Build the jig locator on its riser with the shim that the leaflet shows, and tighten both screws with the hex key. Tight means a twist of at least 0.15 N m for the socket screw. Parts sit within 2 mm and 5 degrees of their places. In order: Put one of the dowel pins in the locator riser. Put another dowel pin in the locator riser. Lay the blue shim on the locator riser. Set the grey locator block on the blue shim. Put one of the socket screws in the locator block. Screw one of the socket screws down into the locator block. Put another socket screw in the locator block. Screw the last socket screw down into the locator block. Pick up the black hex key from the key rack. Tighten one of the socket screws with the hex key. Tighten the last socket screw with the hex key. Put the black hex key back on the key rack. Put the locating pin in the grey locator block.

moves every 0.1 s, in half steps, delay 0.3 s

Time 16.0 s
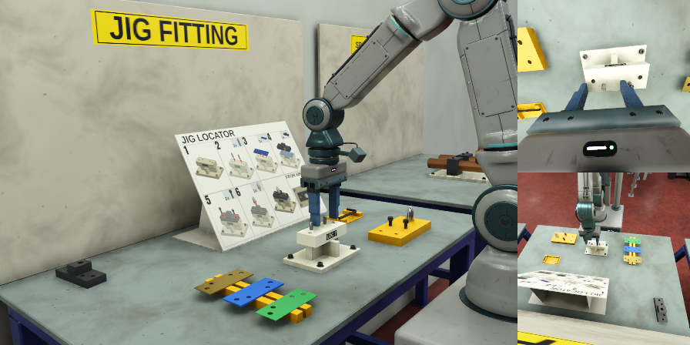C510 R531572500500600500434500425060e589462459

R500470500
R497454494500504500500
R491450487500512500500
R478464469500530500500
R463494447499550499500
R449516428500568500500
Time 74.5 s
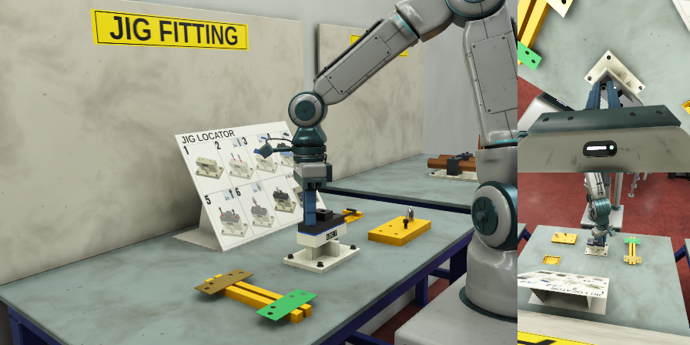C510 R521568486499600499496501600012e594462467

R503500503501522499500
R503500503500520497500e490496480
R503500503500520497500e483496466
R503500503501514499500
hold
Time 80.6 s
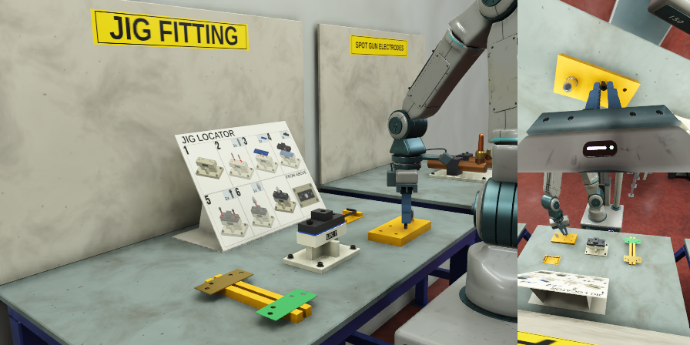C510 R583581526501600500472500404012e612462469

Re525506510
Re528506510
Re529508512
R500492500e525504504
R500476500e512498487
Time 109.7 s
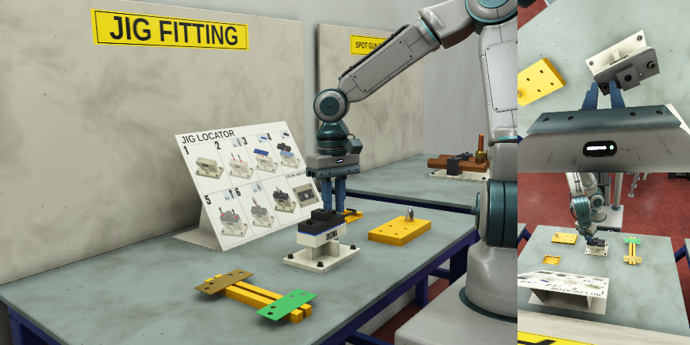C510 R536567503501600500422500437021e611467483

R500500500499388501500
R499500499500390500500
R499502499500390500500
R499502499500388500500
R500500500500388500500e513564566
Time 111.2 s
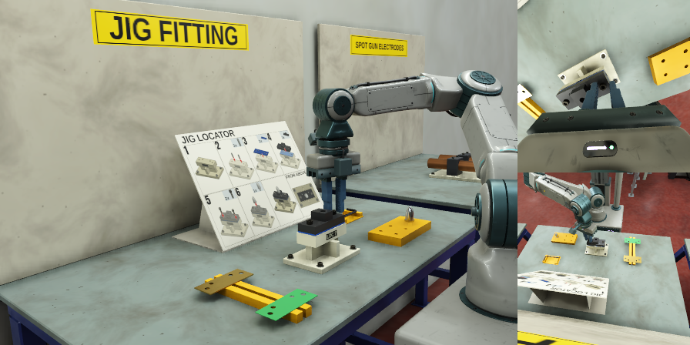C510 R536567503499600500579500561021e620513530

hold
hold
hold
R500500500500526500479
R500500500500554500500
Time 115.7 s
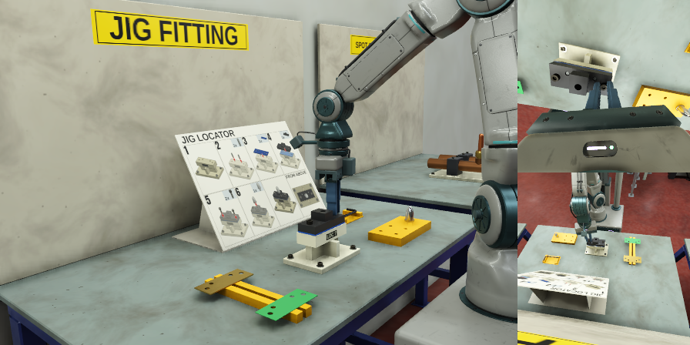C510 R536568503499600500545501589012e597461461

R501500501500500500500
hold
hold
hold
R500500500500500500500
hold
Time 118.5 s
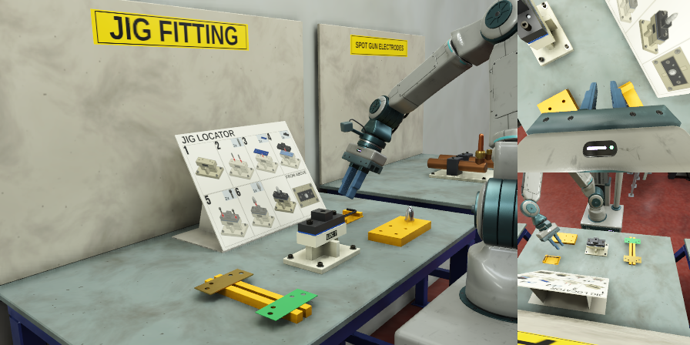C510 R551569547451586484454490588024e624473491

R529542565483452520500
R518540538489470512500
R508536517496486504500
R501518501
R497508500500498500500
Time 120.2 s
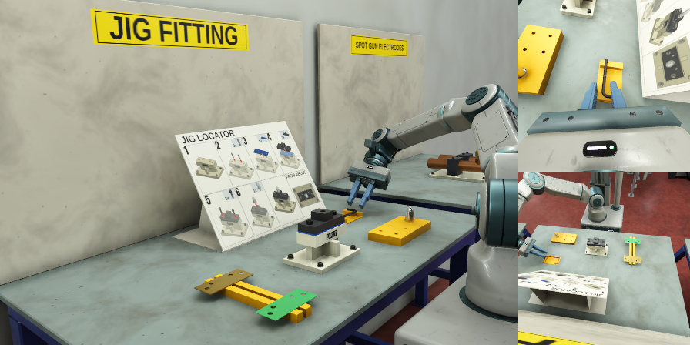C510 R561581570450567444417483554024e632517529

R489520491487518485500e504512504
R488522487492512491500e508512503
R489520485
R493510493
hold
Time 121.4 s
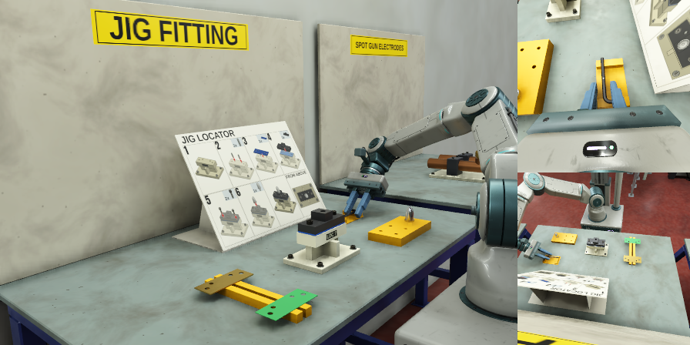C510 R558587567450567445426500567007e632518530

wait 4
R499502499
hold
hold
R500480500
R500454500
R500424500
R500406500
R497394494503496497500
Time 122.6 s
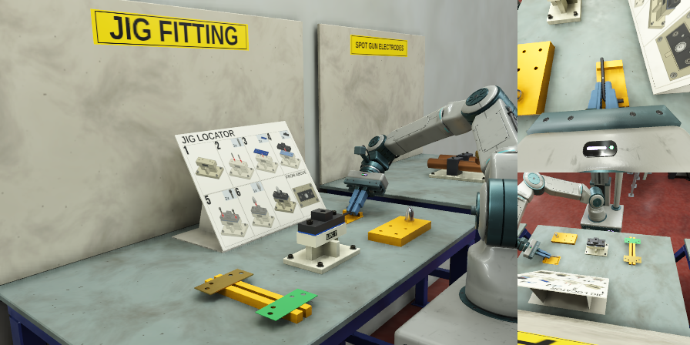C510 R558584567450567445426500567006e632517529

R493396480507490493500
R484418452519478485500e468420456
R476444425531468478500
R470468409540460475500
R470482406545456476500
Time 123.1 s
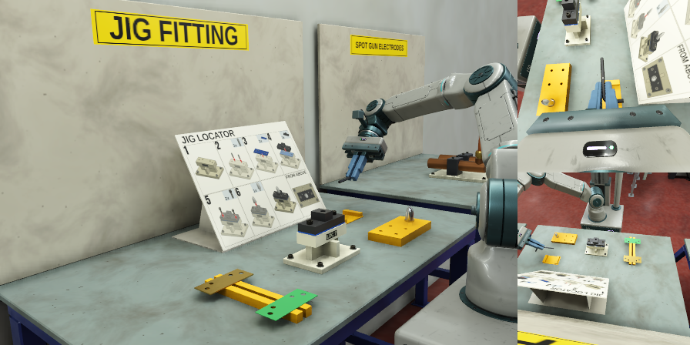C510 R557558562459574447421500561006e628500521

R467488406548456479500
R464486406550456484500
R463484407552456489500
R464484414550458493500e458426366
R468486432540466497500
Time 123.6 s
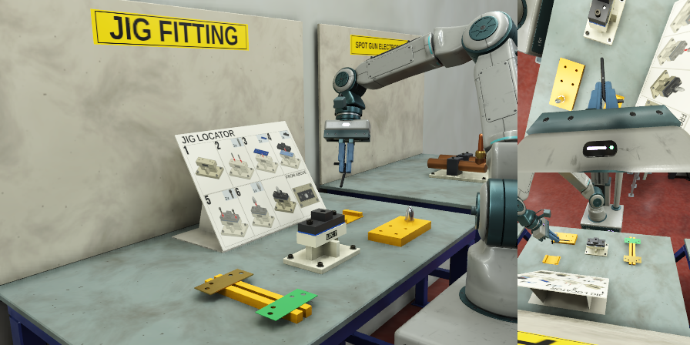C510 R547552537493596474403499525006e617475497

R477490451528476499500
R484492464523482501500
R484494464520482501500e490484434
R480494459521480500500e526498484
R476490455525478504500e555506513
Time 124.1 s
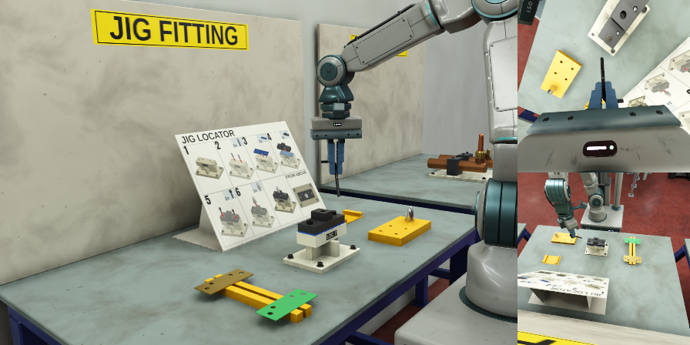C510 R540549520499600508400499496006e608462467

R472484447531474507500e556506512
R467484439535470509500e545504503
R457482425539466513500e540506499
R452480414544460517500e531504496
R452492414544460519500e516500491
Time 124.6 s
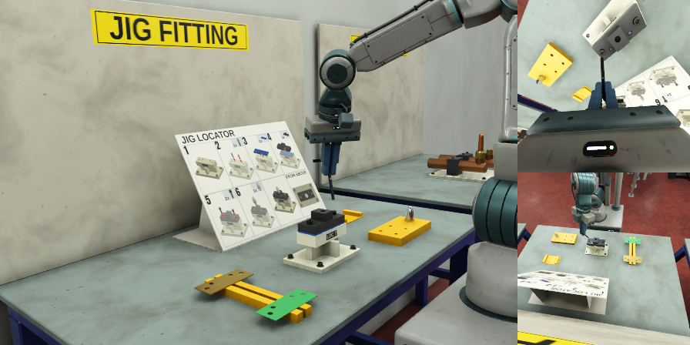C510 R533546507491594533403500474006e618462465

R457510425536466519500e499496484
R473524452519478512500
R487528479508490506500
R497520497
R500508500
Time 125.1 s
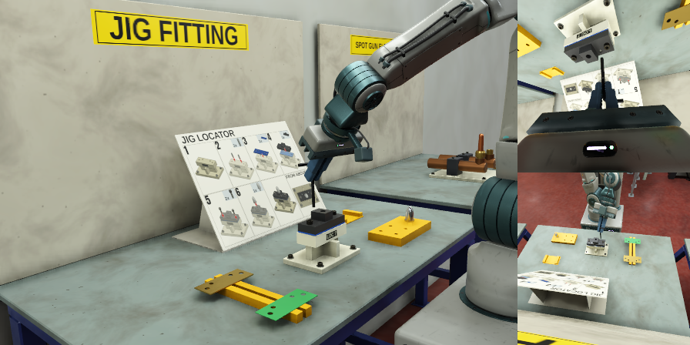C510 R522546487465575555416500446006e621462462

hold
hold
R500500500500494500500
R497502500500488500500
R499504501
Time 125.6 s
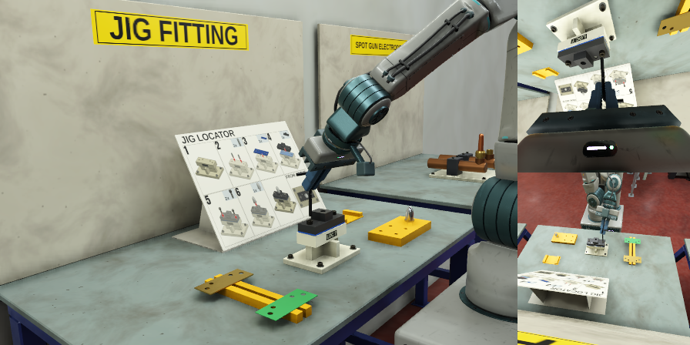C510 R521549487463574556416500445006e619461461

R500508500
R500508500
R500506500
R500504500
R500504500
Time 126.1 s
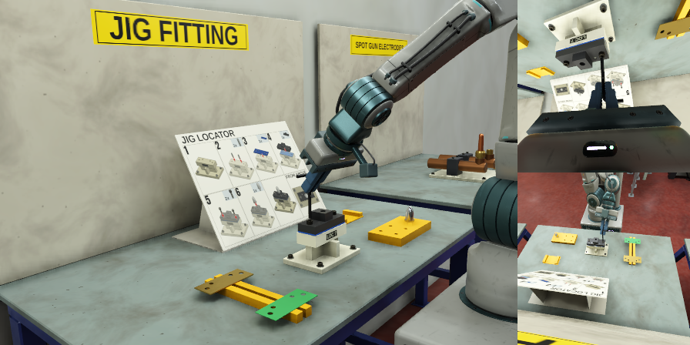C510 R521550487460574554419500441006e620462461

R500504500500506500500
R500504500500512500500
R500502500500514500500
R500500500500512500500
R501500499500508500500
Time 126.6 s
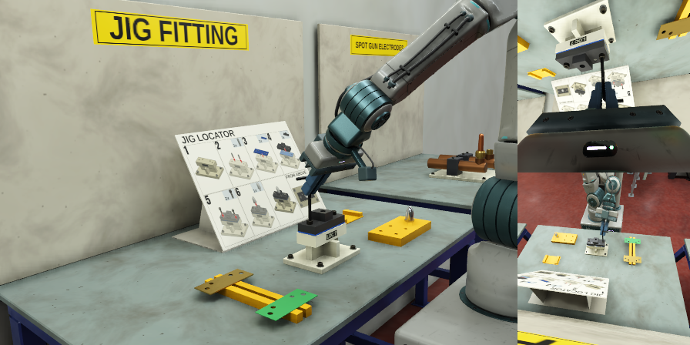C510 R521551487462574555417500444006e618461460

hold
hold
hold
R500504500499496499500
R500506500
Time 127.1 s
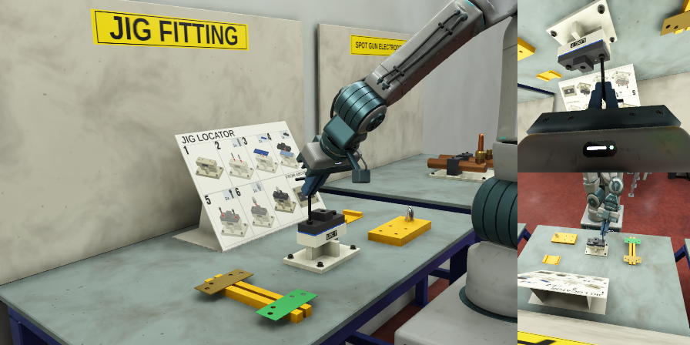C510 R521551487466574558414500449006e615460458

R501506501499508499500
R501504501500522500500
R503502500500530500500
R501502501499532499500
R501502501499532499500
R501502501500532500500
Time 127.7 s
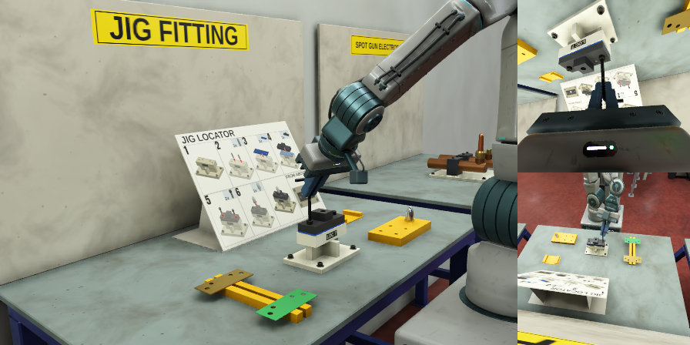C510 R521552487471574560410500457006e611460455

R501502501500532500500
R501502501500532500500
R501502501499532501500
R501502501499534501500
R501502501500534500500
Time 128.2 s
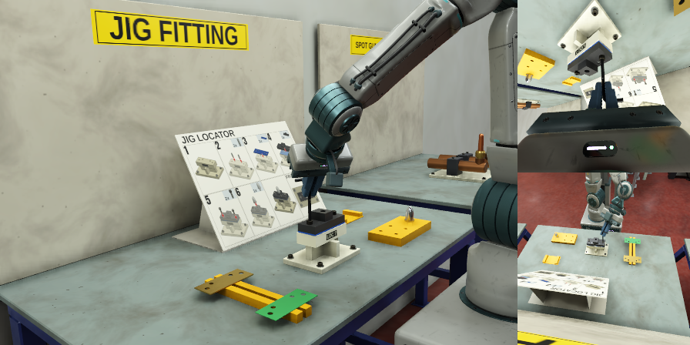C510 R521552487489574566401500484006e600459448

R500502500500532500500
R501502501499532499500
R501502501499534501500
R501502501499534501500
R501500501499532501500e460510477
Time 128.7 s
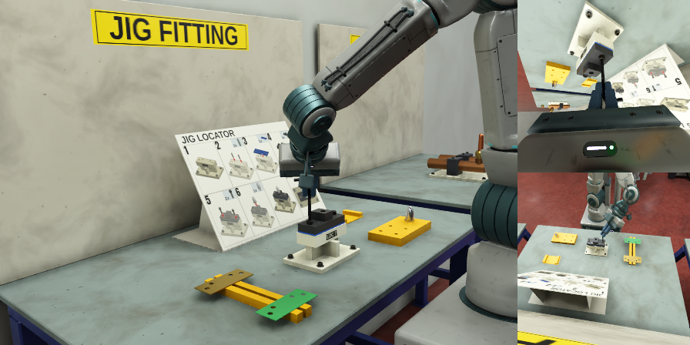C510 R521552487508574566401500513005e589461442

R501500501500534500500
R500500500500532500500
R500500500499520501500
R500500503499508501500
hold
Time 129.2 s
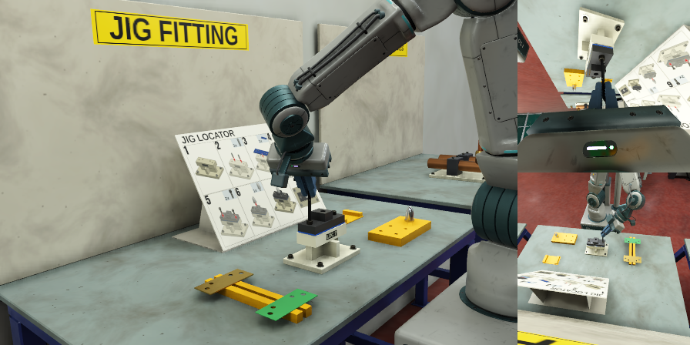C510 R522552487527575561409500541005e579463437

hold
R499500501499498501500
R499500501499486501500
R499498501500478500500
R499496501500478500500
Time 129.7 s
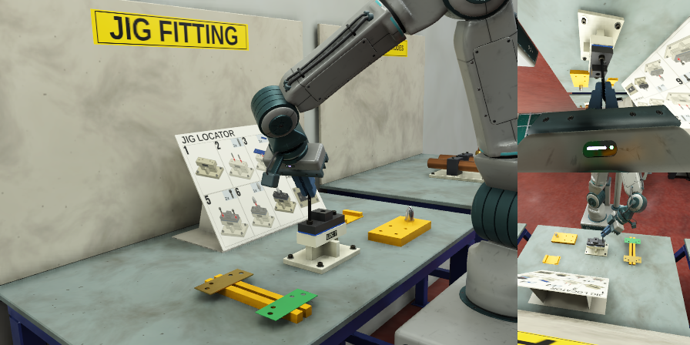C510 R522552487529575560411500545005e579463437

R499492501500484500500
R500490500
R500492500
hold
hold
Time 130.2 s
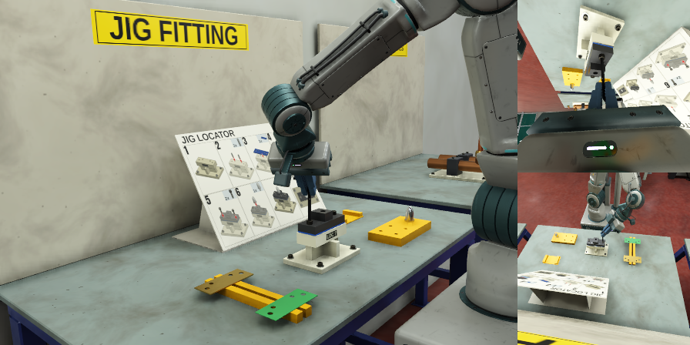C510 R522551487520575563405500531006e584462439

hold
R500482500
R501466501
R509464510500502500500
R521470524500504500500
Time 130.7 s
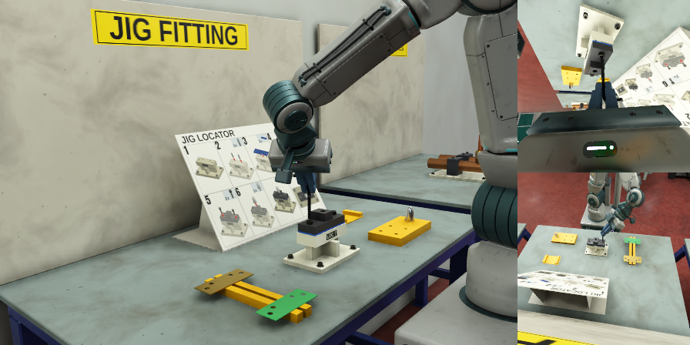C510 R521549487520575563405500530006e586461440

R537486542503508500500
R551504554503512500500
R551514557503512500500
R547518552501510499500
R533522534501506499500
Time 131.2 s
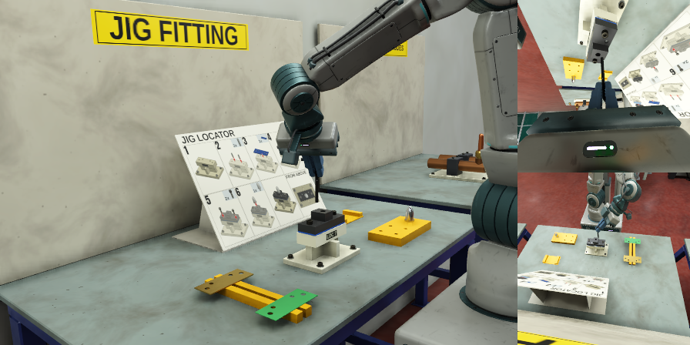C510 R529544495523574563407499536006e593460445

R517522517
hold
R501504501
hold
hold
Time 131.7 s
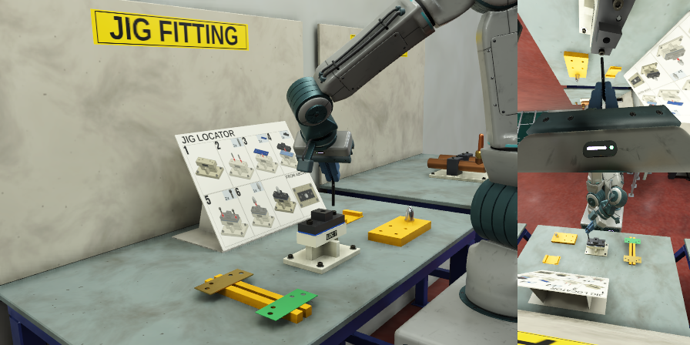C510 R536548503527573563408499540006e594460446

R500502500500496500500
R500504500500490500500
R500506500
R499506501
R499508501
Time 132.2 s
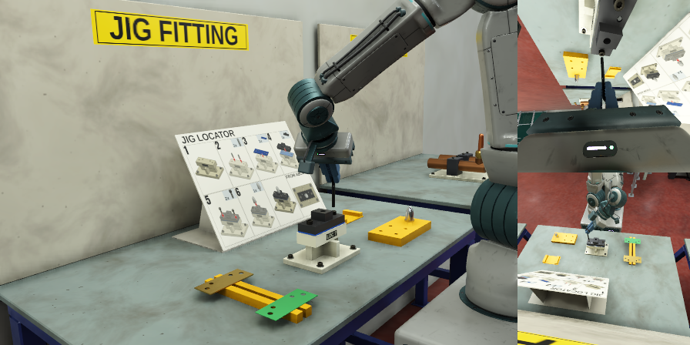C510 R536549503525573563407499537005e594460447

R500506500
R501504499
R500504500
R500504500500504500500
R500504500500510500500
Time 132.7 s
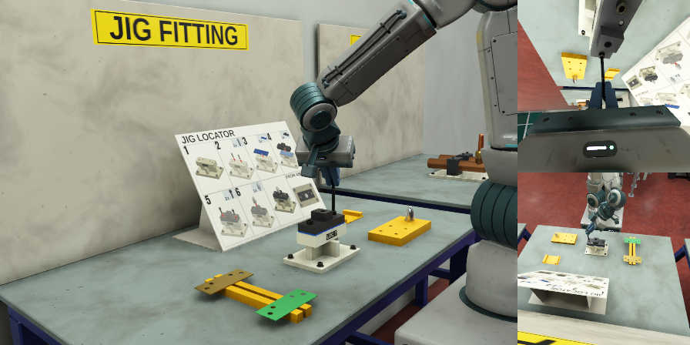C510 R536551503524573564407499536006e594460447

R500502500500514500500
R500502500500514500500
hold
hold
R500502500499492501500
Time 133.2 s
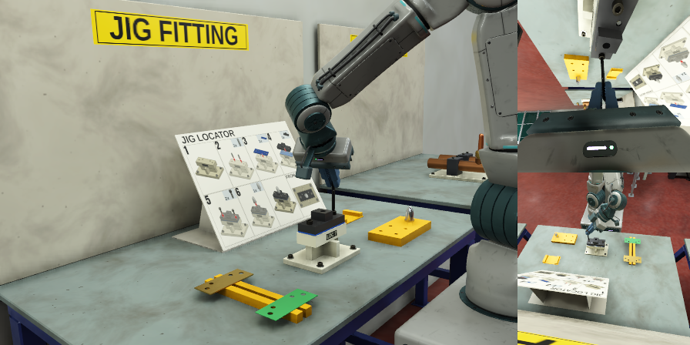C510 R536551503529573562410499543006e590460445

R500504500499484501500
R500504500500486500500
hold
hold
hold
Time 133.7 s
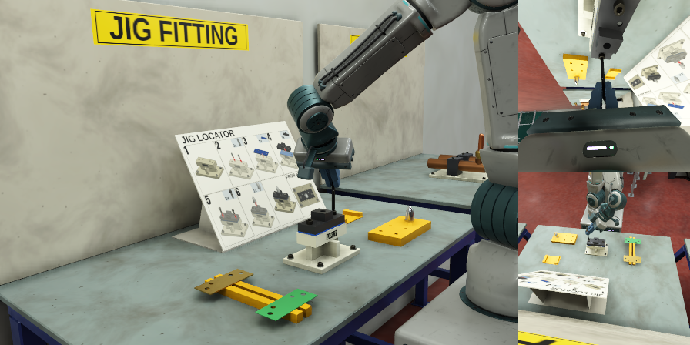C510 R536551503525573564407499538006e592460446

hold
R500504500499496501500
R500506500499494501500
R500504500500508500500
R500500500500524500500
R500500500500530500500
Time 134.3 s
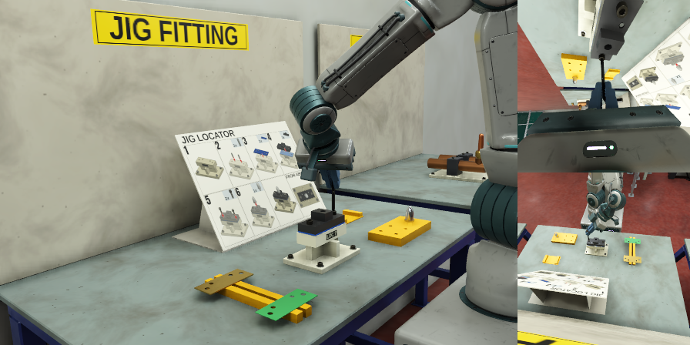C510 R536552503523573564406499535006e593460446

R501500499500530500500
R501500499500530500500
R501500499501532501500
R501500499500532503500e458514484
R500500500499532501500
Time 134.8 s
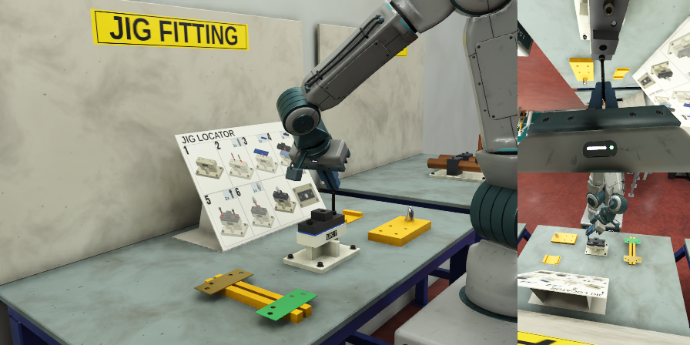C510 R536552503537573557416500555005e585461443

R500500500500532500500
R500500500500534500500
R500500500500534503500
R500500500500530503500
R500500500500520500500
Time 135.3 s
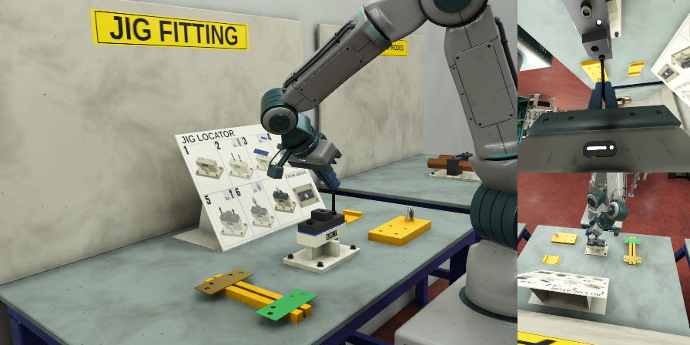C510 R537552503552573544436499577005e574465440

hold
hold
R500500500500500503500
R500500500500490503500
R500500500499480501500
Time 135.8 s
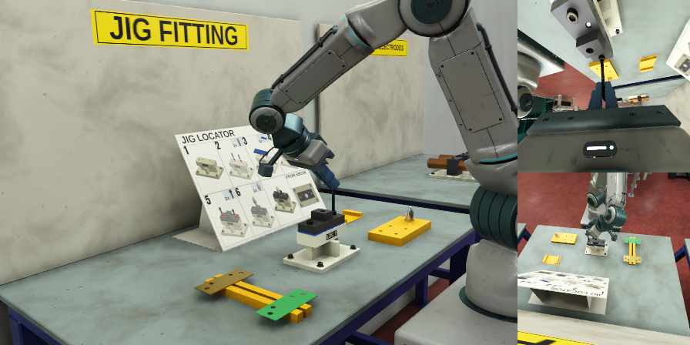C510 R537553503559573535449499586005e567468440

R499496501499476501500
R499494501500480500500
R500492500
R500492500500496500500
R500494500
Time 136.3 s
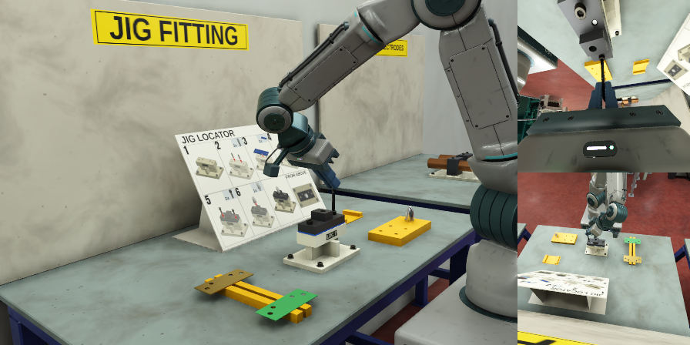C510 R537552503552573543437499578005e573465440

hold
hold
hold
R500480503
R501464507497500503500
R507468520489500512500
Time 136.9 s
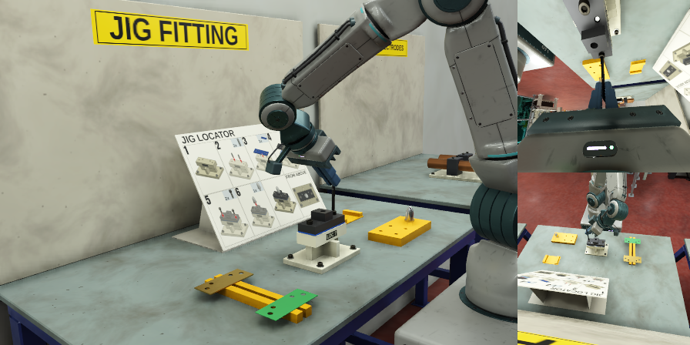C510 R537551503552573544436499576005e574465440

R513488539483498520500
R521516559476496530500
R523540571468496536500
R525552579462496542500
R524552581461494543500
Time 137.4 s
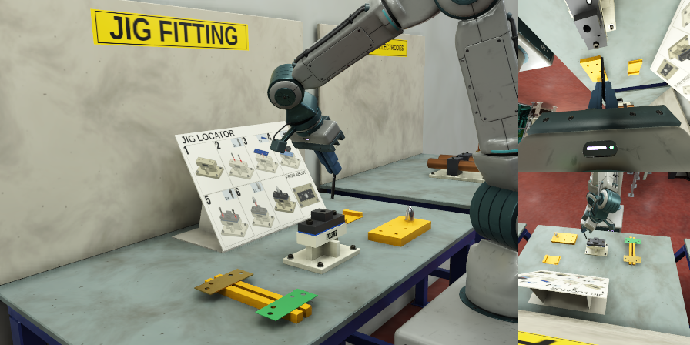C510 R539547511540584536434499576005e584462446

R525548579462494542500
R525546579464496540500
R524546581464496540500
R524544581464494540500
R525544579462494539500
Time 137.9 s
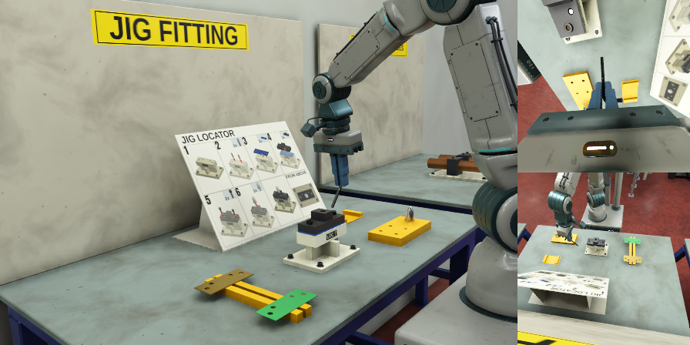C510 R546560532504600503431501573006e579464459

R525544579461494540500
R527544581459494542500
R527542581458494540500
R524546572461496535500
R521550559467496529500
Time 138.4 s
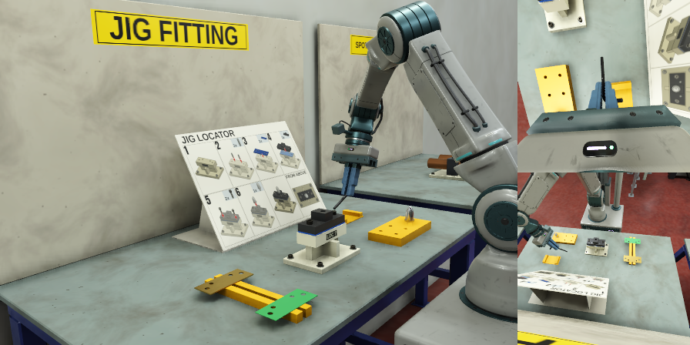C510 R552571551473592471428500569006e571475485

R514546536479498519500
R506538516490500509500
R500522503
hold
hold
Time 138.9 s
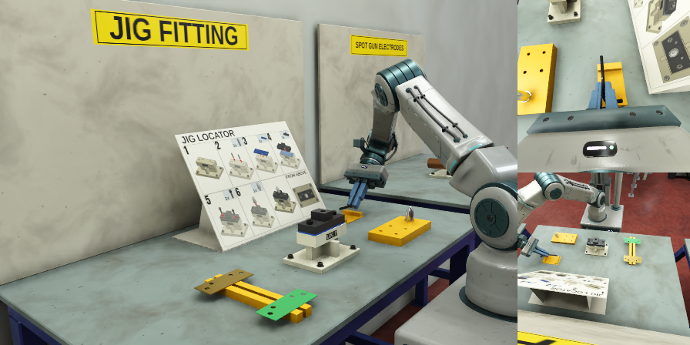C510 R558584567452570447426500567005e578502520

hold
hold
hold
R499504499503498497500
R499508499507498493500
R497510497509498492500
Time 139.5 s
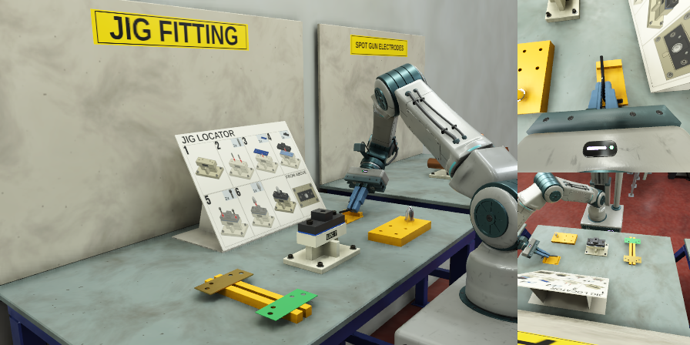C510 R558585567452570447426500567005e578503521

R499510499506500495500
R500512500503500497500
R500512500
hold
R500500500
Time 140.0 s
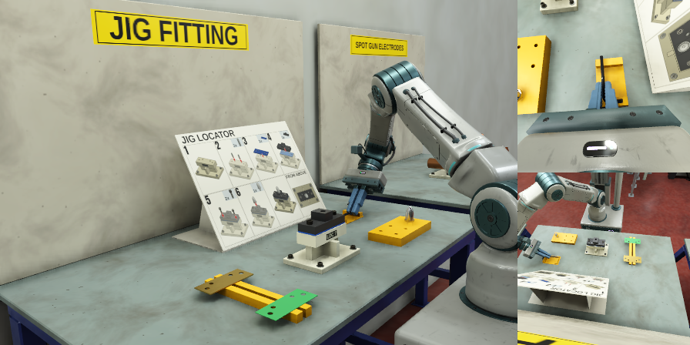C510 R558587567456575450425500566005e576502519

hold
hold
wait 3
R500500500500500500531
hold
hold
